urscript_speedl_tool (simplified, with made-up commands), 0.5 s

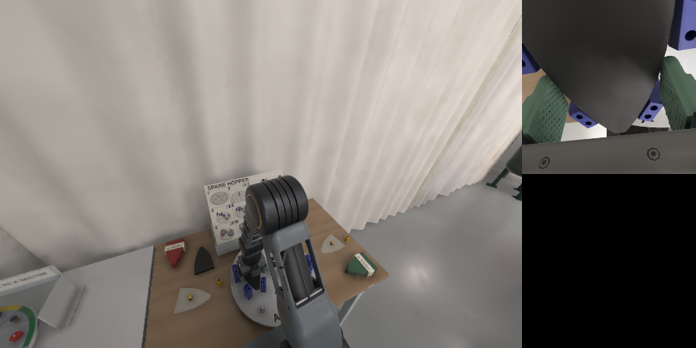R -36 723 384, 0 100 0, 92 0 38, 81. Base. Camera 1643, 0 54 84, 100 0 0

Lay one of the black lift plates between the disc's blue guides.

speedl(in_tool([0.001, -0.001, 0.020, 0.00, -0.01, 0.00]), a=5)
rq_move(60)
set_base([0.000, 0.000, 0.000])
